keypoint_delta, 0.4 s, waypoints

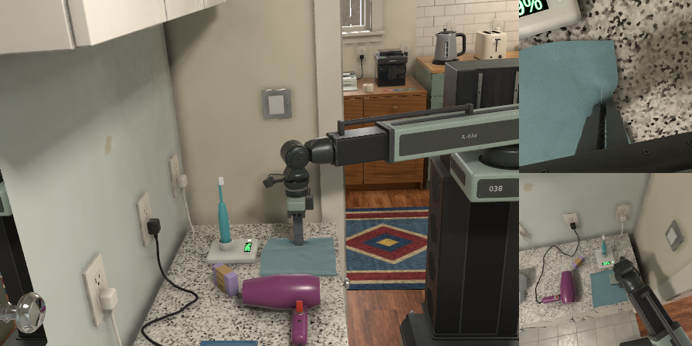R 59 699 1286, -1 100 1, 12 -1 99, 5. Camera 714, -3 36 93, 100 8 0

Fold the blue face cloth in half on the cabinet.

R499501496501500505499500494
